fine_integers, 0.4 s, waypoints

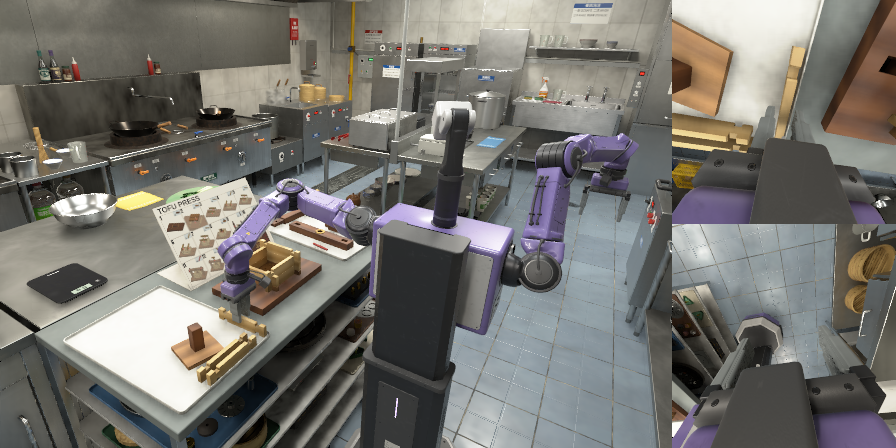R 528 -363 298, 0 0 -100, 0 -100 0, 94. L -240 478 48, 0 -1 -100, 100 3 0, 26. Base. Camera -963 -268 805, 78 46 -42, 52 -86 2
52807,-36309,29787,31414,-6,9,9400,-23978,47794,4780,21905,22506,-96,2630,0,0,0

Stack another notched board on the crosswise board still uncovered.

52814,-36313,29781,31415,-6,10,9400,-24014,47736,3276,21899,22513,-117,2630,9,0,1
